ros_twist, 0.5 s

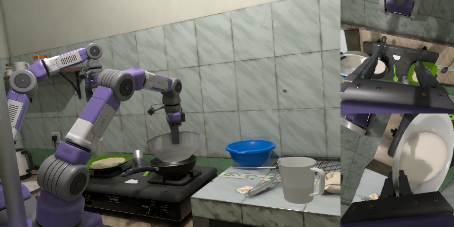R 543 -245 191, 10 8 -99, 76 63 13, 13. L 428 41 365, 0 0 -100, 0 100 0, 94. Camera -571 -963 459, 83 54 -12, 53 -84 -11

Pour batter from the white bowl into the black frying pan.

right_twist: {linear: {x: 0.006, y: 0.003, z: 0.008}, angular: {x: -0.05, y: 0.05, z: 0.00}}
right_gripper: {position: 0.000}
left_twist: {linear: {x: 0.000, y: 0.000, z: 0.000}, angular: {x: 0.00, y: 0.00, z: 0.00}}
left_gripper: {position: 0.094}
